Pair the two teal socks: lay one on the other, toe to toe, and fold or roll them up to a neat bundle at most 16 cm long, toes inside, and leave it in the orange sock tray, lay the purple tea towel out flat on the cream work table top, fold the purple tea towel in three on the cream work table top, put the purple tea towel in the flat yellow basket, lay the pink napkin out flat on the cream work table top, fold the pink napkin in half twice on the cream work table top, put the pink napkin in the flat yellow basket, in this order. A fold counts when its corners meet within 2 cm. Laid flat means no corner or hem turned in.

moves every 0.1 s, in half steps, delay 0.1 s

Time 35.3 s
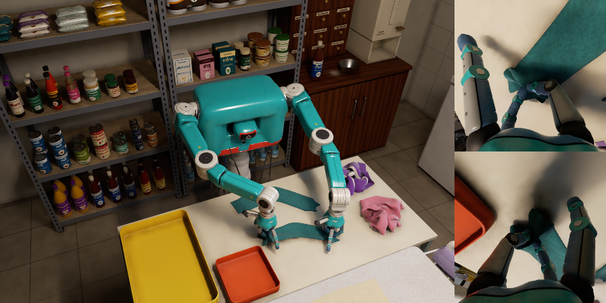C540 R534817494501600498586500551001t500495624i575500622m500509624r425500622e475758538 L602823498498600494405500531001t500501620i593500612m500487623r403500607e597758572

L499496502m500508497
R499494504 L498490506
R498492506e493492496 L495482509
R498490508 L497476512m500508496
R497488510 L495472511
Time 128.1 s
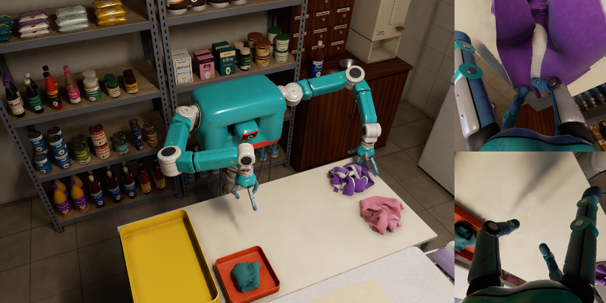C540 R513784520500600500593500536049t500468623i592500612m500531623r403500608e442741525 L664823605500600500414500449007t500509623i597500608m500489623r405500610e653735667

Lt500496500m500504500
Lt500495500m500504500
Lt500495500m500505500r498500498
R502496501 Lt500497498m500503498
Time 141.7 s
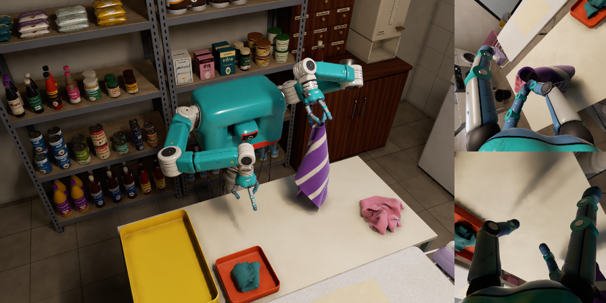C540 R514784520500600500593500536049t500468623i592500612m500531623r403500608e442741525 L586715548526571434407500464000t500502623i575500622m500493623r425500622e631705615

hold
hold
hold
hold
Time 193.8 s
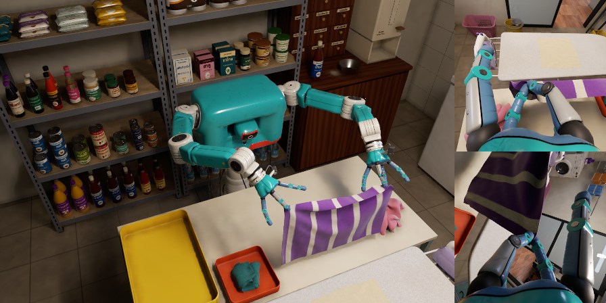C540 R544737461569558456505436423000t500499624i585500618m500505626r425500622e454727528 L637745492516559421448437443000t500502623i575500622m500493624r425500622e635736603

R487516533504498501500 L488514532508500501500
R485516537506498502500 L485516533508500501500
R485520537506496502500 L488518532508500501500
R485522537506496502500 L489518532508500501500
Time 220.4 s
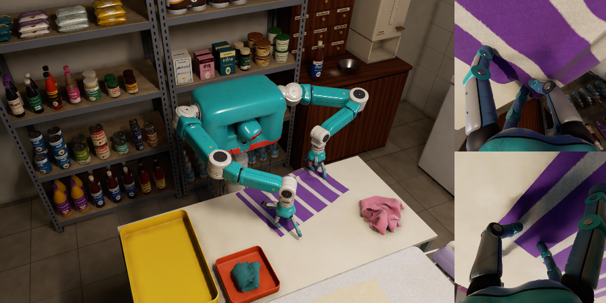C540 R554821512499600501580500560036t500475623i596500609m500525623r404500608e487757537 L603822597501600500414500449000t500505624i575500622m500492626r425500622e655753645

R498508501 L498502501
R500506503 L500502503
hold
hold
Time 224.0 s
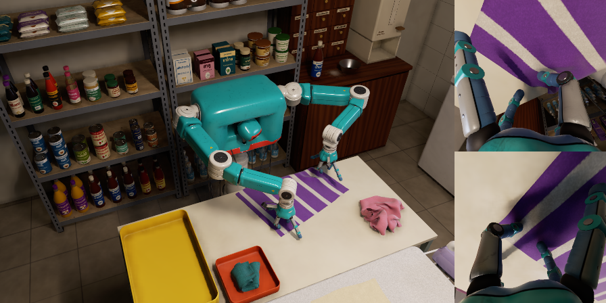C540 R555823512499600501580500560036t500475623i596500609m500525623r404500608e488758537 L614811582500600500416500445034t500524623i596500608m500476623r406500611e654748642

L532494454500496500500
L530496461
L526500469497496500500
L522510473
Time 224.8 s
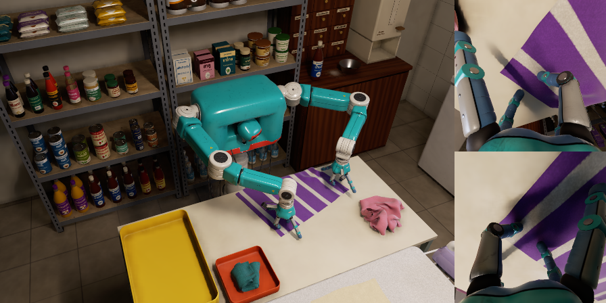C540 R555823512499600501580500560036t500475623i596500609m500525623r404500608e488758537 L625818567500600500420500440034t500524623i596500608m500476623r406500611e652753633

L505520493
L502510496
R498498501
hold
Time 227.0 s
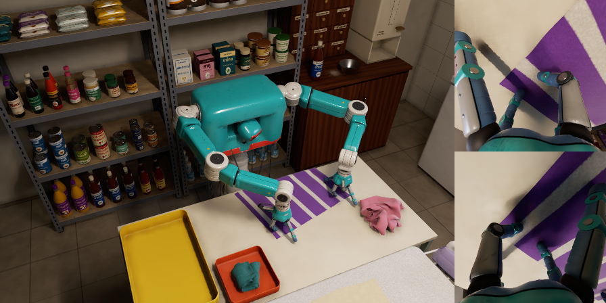C540 R550823508499600500585500553036t500476623i596500609m500525623r404500608e483758535 L625823555501600500415500447033t500524623i596500608m500477623r406500611e648758622

R488498489500508500500 L498500468500510500500
R488498489500508500500t500498500 L496500470500508500500
R488498489500506500500 L496500473498506501500m500498501
R492498493500504500500 L497500480498506501500t500499500
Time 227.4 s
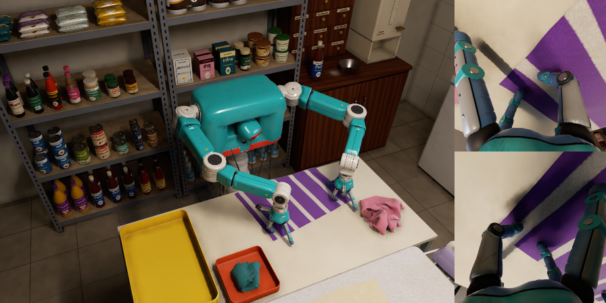C540 R547823506499600500587500549036t500476623i596500609m500525623r404500608e482758534 L625823549501600500413501451034t500524623i596500608m500477623r406500611e646759618

R495498497500504500500 L498500484
L499500493500502500500
R497498500 L499500498
Rm500500499 Lt500501500
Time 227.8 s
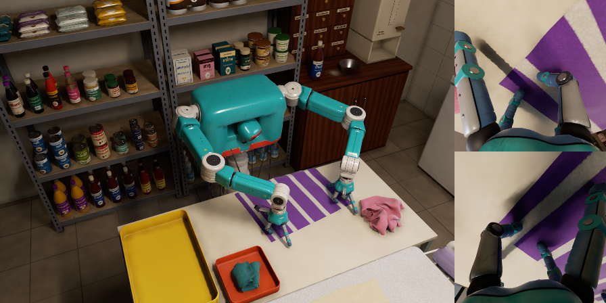C540 R546823505499600501589500546037t500475623i596500609m500525623r404500608e481758533 L625823546500600500411500454033t500523623i596500608m500476623r406500611e644759615

hold
hold
R497498500500502500500 L499500496
R496498498t500502499m500497499 L498500491500502500500m500498502
R493498495500504500500t500506498i497500503m500492498r503500503e495494497 L499500486500504500500
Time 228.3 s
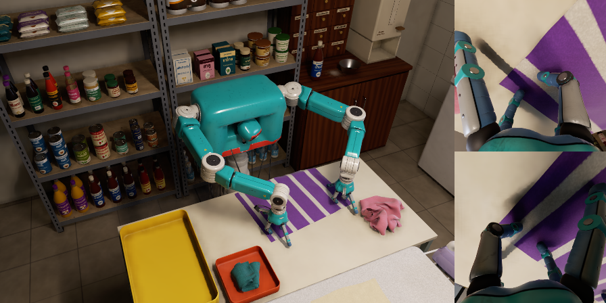C540 R546823505499600500589500546036t500475623i596500609m500525622r404500608e480758533 L625823545501600500411500454034t500524623i596500608m500476623r406500611e644759615

R491498495500504500500t500509497i495500504m500487496r505500504 L499502483500506500500
R492496493500504500500t500508497i495500504m500489496r505500504 L498502481500506500500m500498501
R492496493502506499500t500495502i502500498m500507502r498500498 L495502478500506503500m500497501
R491496495m500511504 L497502477500506503500
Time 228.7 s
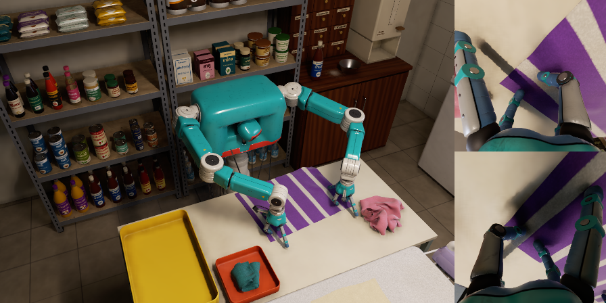C540 R544823504499600500590501543017t500483620i592500612m500514619r408500612e479758532 L624823542501600500410501457034t500524623i596500608m500477623r406500611e642760611

R491498495500504500500m500510504 L498502478500506500500
R491498492498506501500t500496501 L498502478500506500500
R491498492500506500500 L498502478498506501500
R491498492500504500500t500496501 L498504478
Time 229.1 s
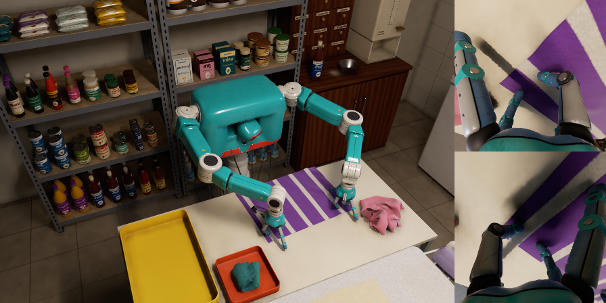C540 R542823502499600501592500540032t500477622i595500609m500523623r404500609e478758532 L624823537501600500408501461034t500524623i596500608m500476623r406500611e639760607

R492498493500504500500m500502501 L497504480500504500500
R495498497500504500500t500497501 L498504484500504500500
R498498497m500503501 L498502488498504501500
hold
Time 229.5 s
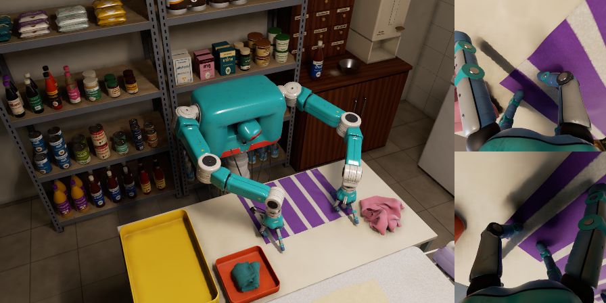C540 R541823501500600501593500537034t500476623i596500609m500523623r404500609e476758531 L624823532501600500407501463034t500524623i596500608m500476623r406500611e635761603

hold
Rt500497502m500504501
hold
Rm500504501
R498496501 L498496501
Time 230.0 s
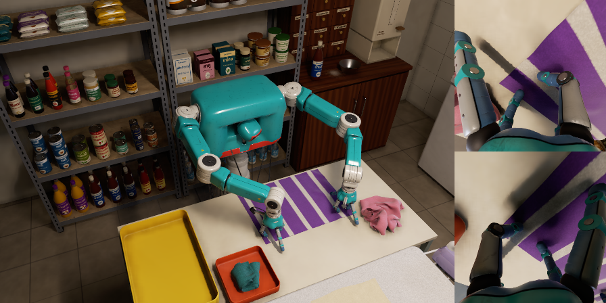C540 R541823500500600501593500537036t500476623i596500609m500525623r404500609e477758531 L624823532501600499407500464034t500524623i596500608m500476623r406500611e635761603

R498490501t500497501 L498488501
R500484500 L497476502
R500478500t500499500m500499500 L497466505m500500501
R498476501t500501499m500498499 L494464505m500502499
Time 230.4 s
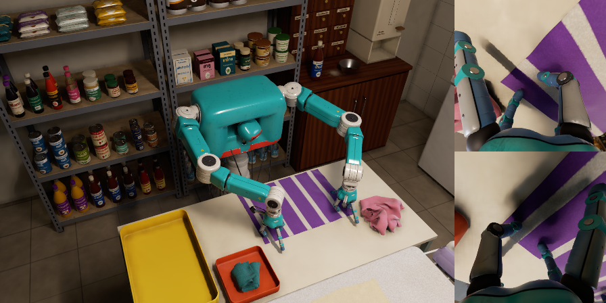C540 R541821500500600501593500537040t500473624i596500609m500527624r404500609e476757531 L623820532500600499407500464036t500524623i596500608m500474624r406500611e636759603

R498476501t500502499 L489466506
R498476501 L484466505
R497476500m500499500 L478468507
R494476499 L471468508
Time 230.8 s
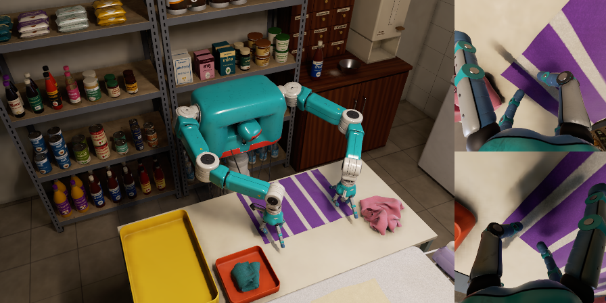C540 R540817500500600501593500537037t500475623i596500609m500525623r404500609e475755530 L621813533500600499407500464034t500524623i596500608m500476623r406500611e637756604

R492476496 L465468510
R491476495 L463470511
R492478496 L463474511
R493482498 L467480511
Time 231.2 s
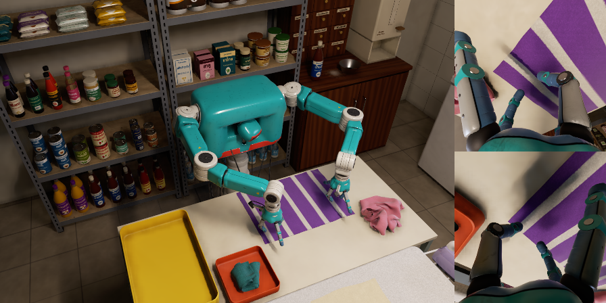C540 R539812499500600501593500537036t500475623i596500609m500525623r404500609e474752530 L613807535500600499407500464034t500524623i596500608m500476623r406500611e637753604

R495486497 L476486509
R496490498 L487492506
L495494504
hold
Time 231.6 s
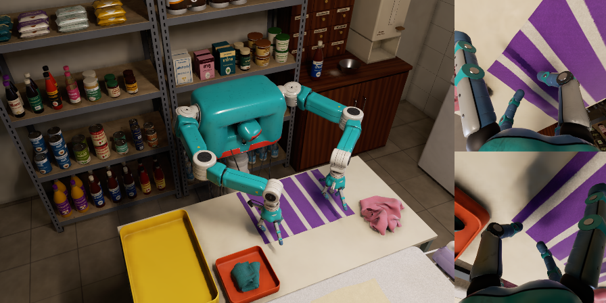C540 R538810498500600501593500537036t500475623i596500609m500525623r404500609e473751529 L609805536500600499407500464034t500524623i596500608m500476623r406500611e637752603

hold
E498500
E481498
E452494
E420489
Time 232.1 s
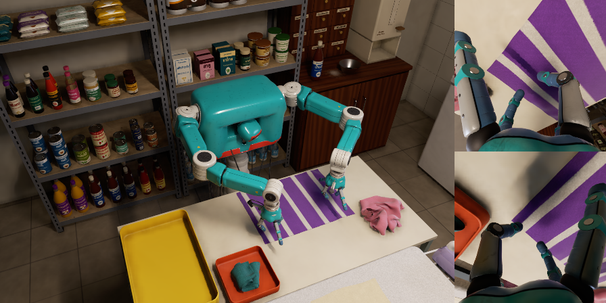C540 R538810498500600501593500537036t500475623i596500609m500525623r404500609e473751529 L609805536500600499407500464034t500524623i596500608m500476623r406500611e637752604

E397485
E393484
E408487
E440492
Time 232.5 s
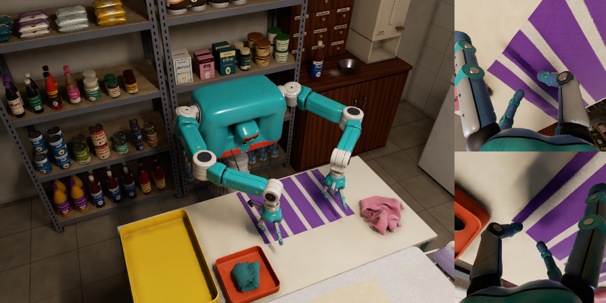C540 R538810498500600501593500537036t500475623i596500609m500525623r404500609e473751529 L609805536500600499407500464034t500524623i596500608m500476623r406500611e637752604

hold
hold
hold
hold
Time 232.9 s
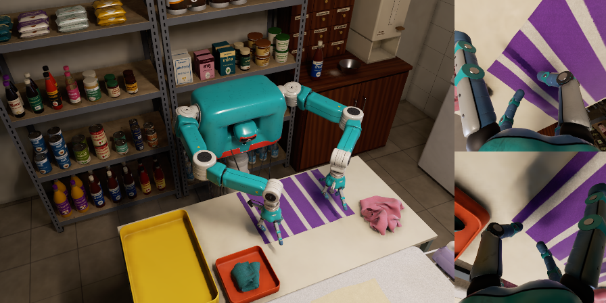C540 R538810498500600501593500537036t500475623i596500609m500525623r404500609e473751529 L609805536500600499407500464034t500524623i596500608m500476623r406500611e637752604

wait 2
R498498501t500504500m500497500 L481498507t500498500m500503500
Rt500505500m500495500 L461498511t500496500m500504500
R496500499t500503499m500496499 L443496516t500498500m500501500
R495502496t500511495i498500502m500484493r503500502 L430496519t500497499i499500501m500506498r498500498
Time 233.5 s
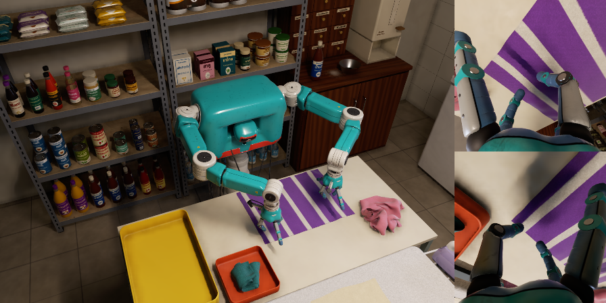C540 R538810498500600501593500537031t500478623i596500609m500523623r404500609e473751529 L605805537500600499407500464030t500522623i596500608m500478623r406500611e637752603

R495502496t500504498i501500500m500495498r500500501 L422498523t500499500i499500500m500501500
R494502498t500509496i497500503m500489495r503500503 L420498524t500496499m500507498
R494502500t500495503i501500499m500507504r498500499 L419498526t500492496i497500502m500513494r501500500
R494504500m500507504 L420500524t500500501i502500498m500498501r497500497
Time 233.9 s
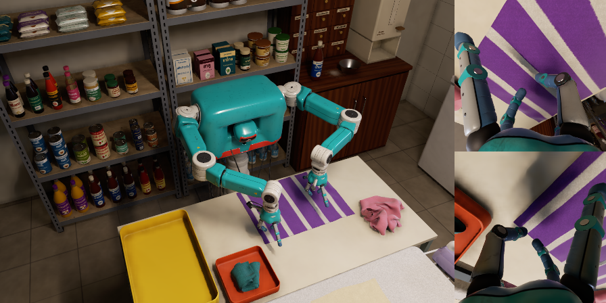C540 R537811497500600501593500537011t500487620i594500610m500511619r405500610e472752529 L587805542500600499407500464021t500518622i593500611m500484622r407500611e632753598

R496504499t500494503 L421498520t500503502r497500497
R498504499 L422496518i504500497r496500497
R498504499 L424496517
R498504501 L426496518i503500497
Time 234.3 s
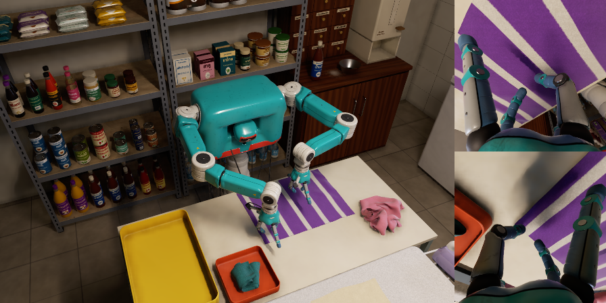C540 R536813497500600501593500537025t500480623i595500610m500519623r404500609e472753529 L570805547500600499407500464024t500519623i593500611m500481623r408500612e625754592

R498504501 L425496520i502500498r497500497
R496504499 L425498520
R496504499 L426498518r497500497
R498504501 L424500517
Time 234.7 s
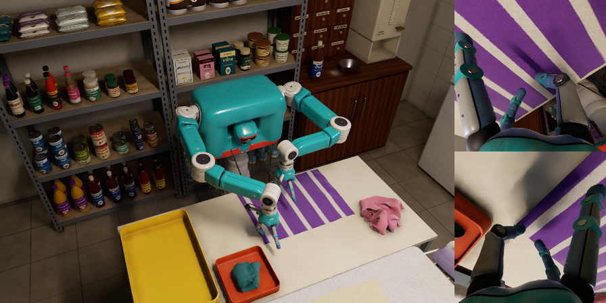C540 R535814496500600501593500537025t500480623i595500610m500519623r404500609e471753529 L554805550500600499407500464026t500520623i596500609m500480623r407500611e615755586

R498504501 L422502517
R498506501e500498500 L421506514
R498506501 L417510513
R500504500 L417516513
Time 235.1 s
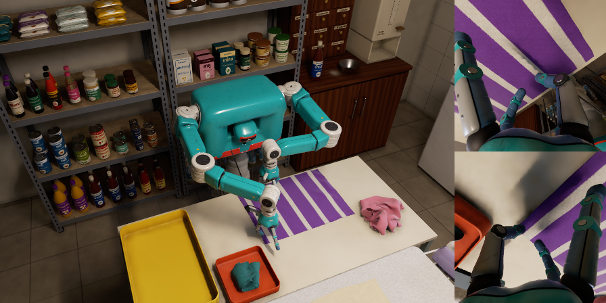C540 R535816496499600501593500537025t500480623i595500610m500519623r404500609e471753529 L537807553500600499407500464026t500520623i596500609m500480623r406500611e602756580

R500506500 L421520512
R499506502 L426522511
R498506501 L436522512500500500500
R496506501 L446524513
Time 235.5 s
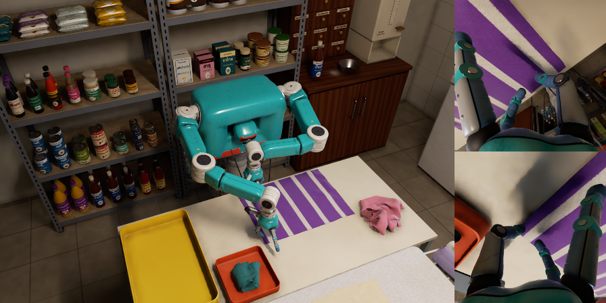C540 R535818496500600501593500537025t500480623i595500610m500519623r404500609e471755529 L520812556500600499407500464026t500520623i596500609m500480623r406500611e588759577

R498506501 L457528512
R499506502 L467532511
R499506502 L481530509
L488522507
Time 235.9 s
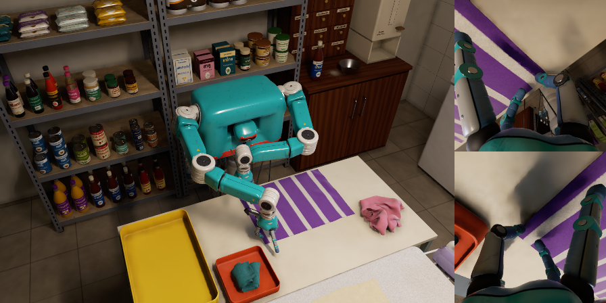C540 R535820496500600501593500537025t500480623i595500610m500519623r404500609e471756529 L512819558501600500407500464026t500520623i596500609m500480623r406500611e581763577

L494512505
hold
R500498500
L500496500
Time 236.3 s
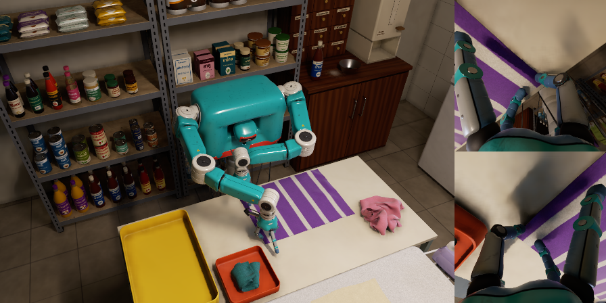C540 R535821496500600501593500537025t500480623i595500610m500519623r404500609e471756529 L511821559500600500407500464026t500520623i596500609m500480623r406500611e581764577

hold
hold
R499502502 L498502501
R499508502 L498506501
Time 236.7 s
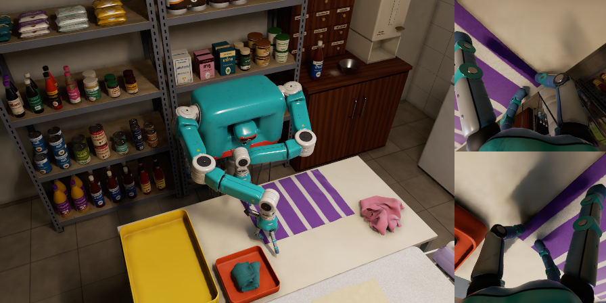C540 R535821496500600501593500537025t500480623i595500610m500519623r404500609e471756529 L511821558500600500407500464026t500520623i596500609m500480623r406500611e581764577

R499510502 L496510501
R499508502 L496508501
R499504504 L498504501
hold
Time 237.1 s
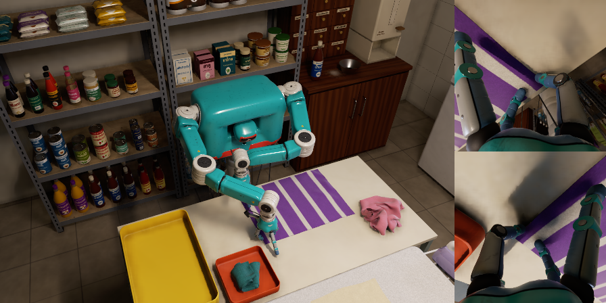C540 R535823496500600501593500537025t500480623i595500610m500519623r404500609e472757530 L510823558500600500407500464025t500520623i596500609m500480623r406500611e580765577

hold
hold
Rt500505500m500496500 Lt500495500m500504500r498500498
hold
Rt500505500m500496500 Lt500495500m500504501
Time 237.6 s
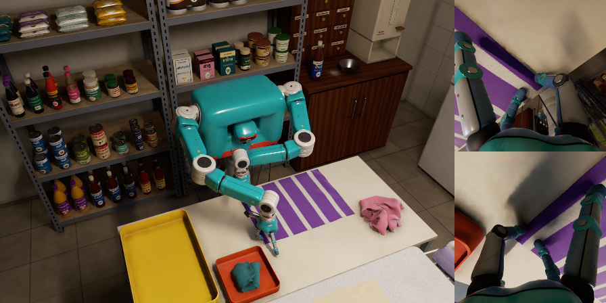C540 R535823496500600501593500537021t500483623i595500610m500517623r404500609e472757529 L510823558501600500407500464021t500517623i596500609m500483623r406500611e580765577

Rt500505500m500496501 Lt500495500m500503501
Rt500505500m500496501 Lt500495500m500504501
Rt500505500m500496500 Lt500495500m500504500
R498500499t500505500m500495500 Lt500495500m500505500
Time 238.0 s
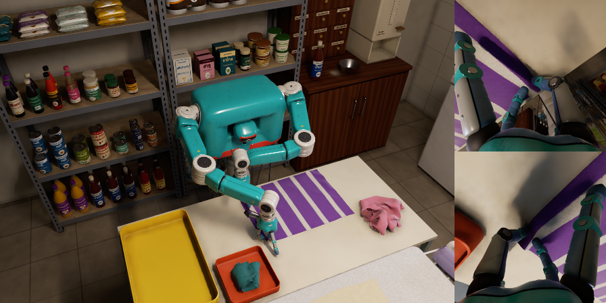C540 R535823496500600501593500537010t500489624i595500610m500512623r404500609e472757529 L510823558500600499407500464010t500511624i596500609m500487623r407500611e580765577

Rt500506500m500495500 Lt500494500m500505500
Rt500506499m500494500 Lt500497498m500504498
Rt500507499m500500499 Lt500491495i498500502m500511494r499500499
Rt500506497m500495497 Lt500487492i495500504m500518489r501500501
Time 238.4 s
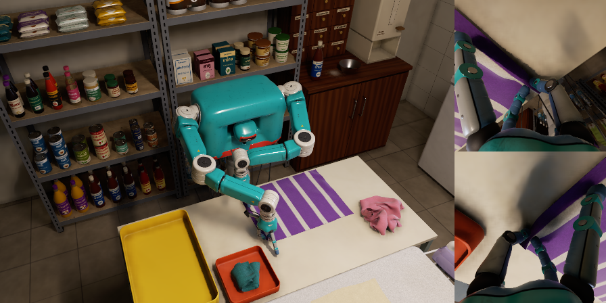C540 R535823496500600501593500537004t500492625i595500610m500510624r404500609e472757529 L510823558500600499407500464003t500507623i596500609m500491622r407500611e580765577

Rt500510494i499500500m500487493r501500501 Lt500487492m500518489r504500503
Rt500513491i497500503m500480489r504500504 Li495500504r505500504
Rt500514491i495500504m500479488r507500506 Lt500488493i495500504r505500504
Ri495500504m500480488 Li495500504r505500503
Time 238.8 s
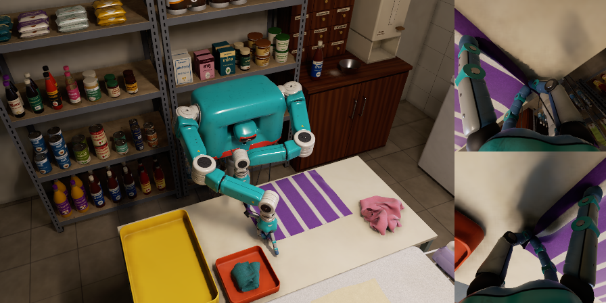C540 R535823496500600501593500537000t500494623i592500612m500508622r406500611e472757529 L510823558500600499407500464000t500505622i591500613m500492621r411500615e580765577

R498494501i495500504r506500504 L499494502i494500504r503500502
R498484501499502502500i495500503r505500503 L498486501499500502500i494500504r502500501
R494472498497502503500r504500503 L496474501499500504500i495500503r504500502
R492464498496500505500i498500501r506500503 L492464500498500506500i495500503
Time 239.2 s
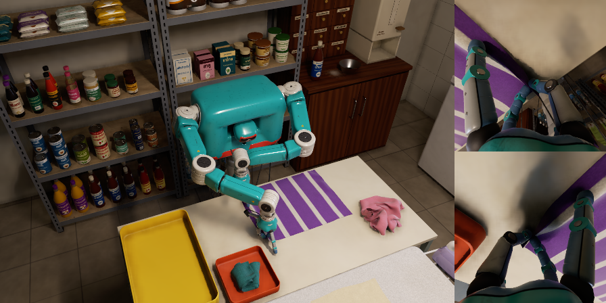C540 R534822496499600501593501536000t500494624i585500617m500508622r414500616e471757529 L510822558499600499407499464000t500505622i584500618m500492622r415500618e580764577

R488462497498500508500i495500503r505500503 L488462499498500508500r504500502
R487464496497500510500i494500503r503500502 L486464498495500509500i497500502r504500502
R481464494495500511500r504500502 L483466495495500511500r504500502
R477466493494500513500r503500501 L478468491494500513500r504500502
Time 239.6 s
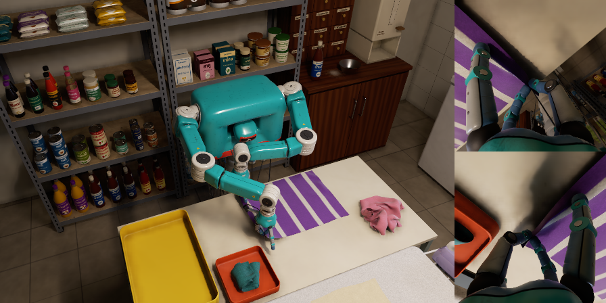C540 R531814495493600498593507536000t500494624i580500620m500508622r418500619e471752529 L507814557493600497407493464000t500506622i580500620m500492622r421500620e581761576

R477474493497500512500i496500502r501500501 L478474491497500512500i500500499
R481480492498500508500r502500501 L483482495498500508500i501500499r503500501
R487488496498500506500r502500501 L488488499498500506500i500500499
Rr499500499 L494492500i497500501r501500500
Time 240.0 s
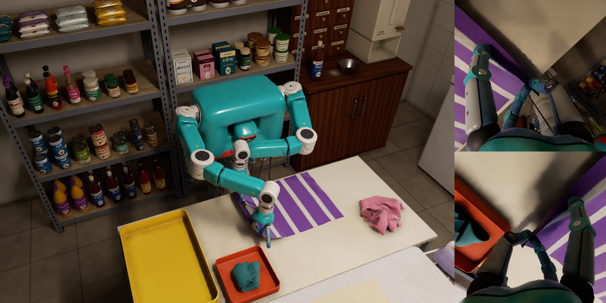C540 R527809493486599496592515536000t500494624i576500622m500508622r422500621e470749528 L503810556486599495408485464000t500506622i580500620m500492622r425500622e581760576

R499496502r499500499
Rr501500500 Li497500502
hold
Rr503500501
L499498502i499500500
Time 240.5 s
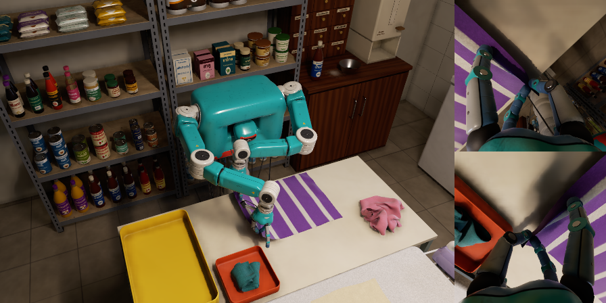C540 R527809493485599495592516536000t500494624i575500622m500508622r424500622e470748528 L503810556485599494408484464000t500506622i576500622m500492622r425500622e581760576

L499500502
hold
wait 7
R492492498498500501500 L492492500498500501500
R485488495496500505500 L485488495496500505500
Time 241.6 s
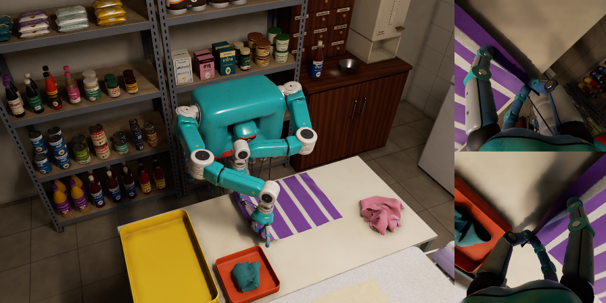C540 R527809493485599495592516536000t500494623i575500622m500508623r425500622e470749528 L503810556485599494408484464000t500505622i575500622m500492622r425500622e581760576

R477482493497500510500 L475482493495500509500
R473476492497500512500 L469476491497500512500
R471472491495500511500e492476498 L467472490497500512500
R471472491494500513500 L469472491494500513500
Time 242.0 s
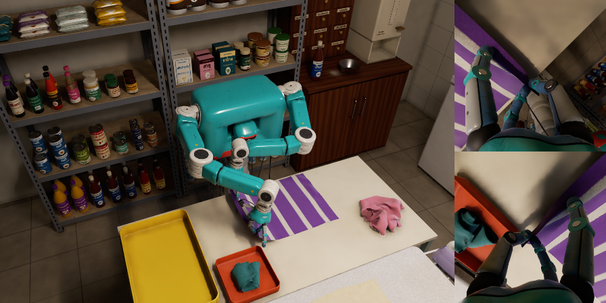C540 R521805491478597493591523535000t500494623i575500622m500508623r425500622e468745528 L497806553478597492409477465000t500505622i575500622m500492622r425500622e578759576

R476470491494500513500 L473472492494500513500
R478470491496500513500 L479472492494500513500
R478468491496500513500 L479468492494500513500
R479466494494500513500 L479466494494500513500
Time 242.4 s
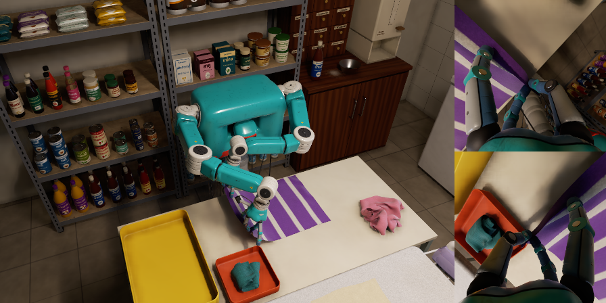C540 R516800489468594489588533534000t500494623i575500622m500507623r425500622e469741528 L491800551469594488412467466000t500505622i575500622m500492622r425500622e577758576

R483466495495500511500 L480464496497500512500
R483466495495500511500 L484464497497500512500
R483464495495500511500 L487468496495500511500
R485466495497500510500 L489470495495500511500
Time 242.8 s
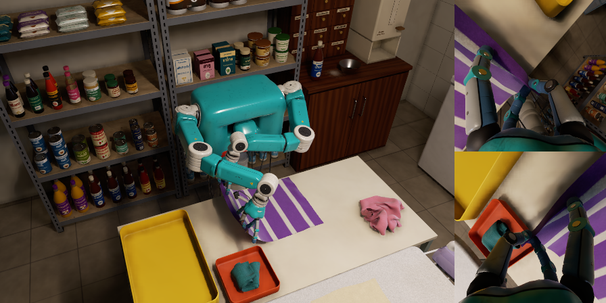C540 R512794487462591486585541533000t500494623i575500622m500507623r425500622e469738528 L488794550462591485415459467000t500505622i575500622m500492622r425500622e577757576

R490474499498500508500 L492474498498500508500
R494480500498500506500 L494480500498500506500
R497488503499500504500 L498488501
R499494502
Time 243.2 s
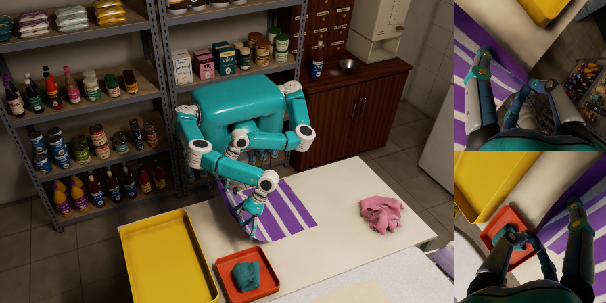C540 R510788486456589484582547532000t500494623i575500622m500507623r425500622e469735529 L486789549456588483418453468000t500505622i575500622m500493622r425500622e578756576

hold
hold
hold
R507500506501500498500 L505502504501500498500
R512506508501500496500 L511506505501500496500
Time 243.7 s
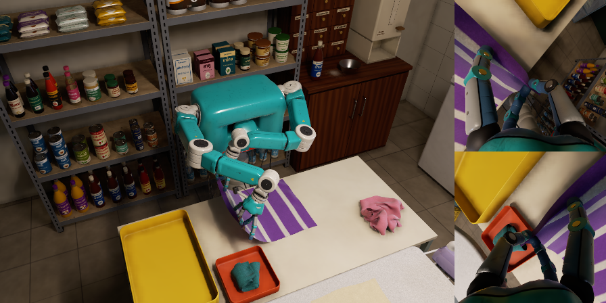C540 R510788486456588484582547532000t500494623i575500622m500507623r425500622e470735529 L486788549456588483418453468000t500505622i575500622m500493622r425500622e578756576

R520512510501500496500 L520512510502500494500
R526514512502500494500 L525516514502500494500
R531516513502500494500 L529518515502500494500
R533518514502500494500 L531518513502500494500
